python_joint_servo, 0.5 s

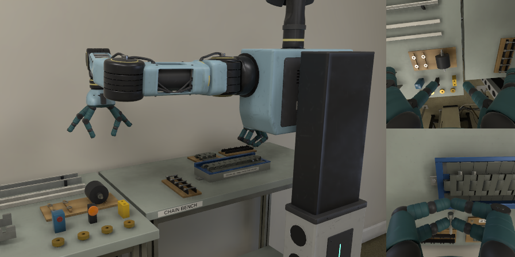R joints 66 51 -84 120 68 -86 -21, 393 -160 75, 3 0 -100, 0 100 0, 0, tips 19 -7 108, 19 7 108, -19 9 109, -19 -9 109. L joints 89 96 -82 109 -88 97 -83, 371 474 221, 0 0 -100, -11 -99 0, 112, tips 19 92 115, 19 -91 115, -19 -32 131, -19 31 132. Torso joints 766. Base. Camera -739 828 483, 83 -51 -22, -52 -85 1
right.servo_j([1.143, 0.893, -1.467, 2.092, 1.191, -1.493, -0.370])
right.gripper.move(0.000)
right.move_thumb(0.019, -0.007, 0.108)
right.move_index(0.019, 0.007, 0.108)
right.move_middle(-0.019, 0.009, 0.109)
right.move_ring(-0.019, -0.009, 0.109)
left.servo_j([1.551, 1.676, -1.433, 1.895, -1.532, 1.685, -1.455])
left.gripper.move(0.112)
left.move_thumb(0.019, 0.092, 0.115)
left.move_index(0.019, -0.091, 0.115)
left.move_middle(-0.019, -0.032, 0.131)
left.move_ring(-0.019, 0.031, 0.132)
torso.move(0.766)
base.move(0.000, 0.000, 0.000)

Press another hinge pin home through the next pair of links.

right.servo_j([1.060, 0.769, -1.561, 2.283, 1.056, -1.547, -0.062])
right.move_thumb(0.019, -0.006, 0.108)
right.move_middle(-0.019, 0.006, 0.107)
right.move_ring(-0.019, -0.006, 0.107)
left.move_ring(-0.019, 0.031, 0.131)
